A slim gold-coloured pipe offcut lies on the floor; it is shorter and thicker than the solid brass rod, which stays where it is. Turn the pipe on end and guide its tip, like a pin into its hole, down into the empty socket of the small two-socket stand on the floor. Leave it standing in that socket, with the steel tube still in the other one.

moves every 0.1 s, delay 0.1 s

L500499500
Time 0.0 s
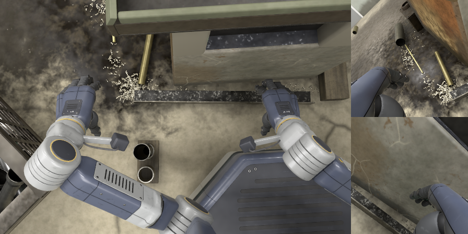C584 R552684276500600500494500600096t515488623i521606624m504606625r487607622l472604602e619655211 L450665274500600500506500400096t515512623i521394624m504394625r487393622l472396602e502653212

hold
Li501500500r500511501l500502501
Li502500500m501500500r500542494l502524507
Lm502500500r502564467l506554496
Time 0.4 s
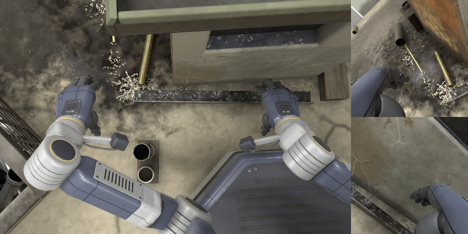C584 R552684276500600500494500600096t515488623i521606624m504606625r487607622l472604602e619655211 L450665274500600500506500400096t515512623i521394624m504394625r487395622l472396603e502653212

Li502500500r503552448l507562468
Lr502525456l504539454
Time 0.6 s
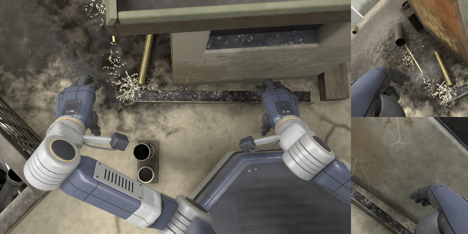C584 R552684276500600500494500600096t515488623i521606624m504606625r487607622l472604602e619655211 L450665274500600500506500400096t515512623i523395624m505394625r488436614l474422609e502653212

Ll502512462
Lr500500495l500500484
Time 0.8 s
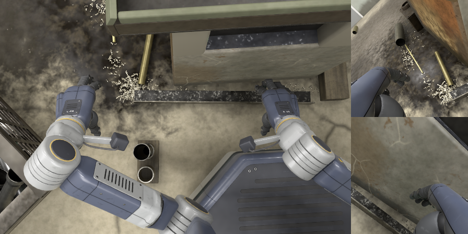C584 R552684276500600500494500600096t515488623i521606624m504606625r487607622l472604602e619655211 L450665274500600500506500400096t515512623i524395624m506394625r490460575l478462577e502653212

Lt500499500i500501500m500501500r500499495l501499494
L502504503500497499500t500491501i500512501m500509500
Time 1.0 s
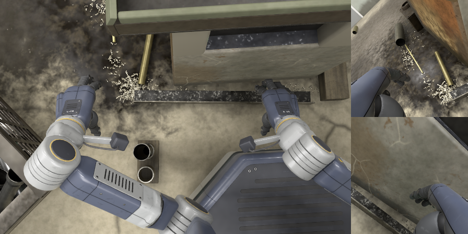C584 R552684276500600500494500600096t515488623i521606624m504606625r487607622l472604602e619655211 L450665274500600500506500400096t515512623i524395624m506394625r490461571l479461562e502653212

L504511508500493498500t500489501i500515501m500512500
L506519515501488497500t500485501i500513500m500512500
